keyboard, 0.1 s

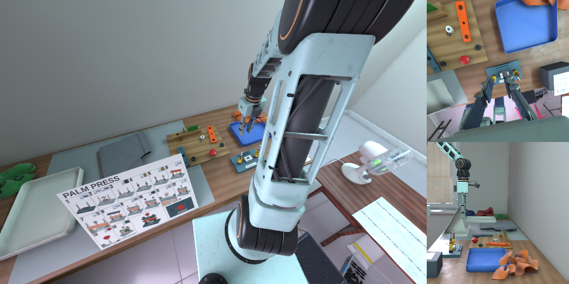R 160 513 492, 0 100 0, 92 0 39, 29. Base. Camera 736, 0 78 63, 100 0 0

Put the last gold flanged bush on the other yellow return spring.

> a20 f2 w6
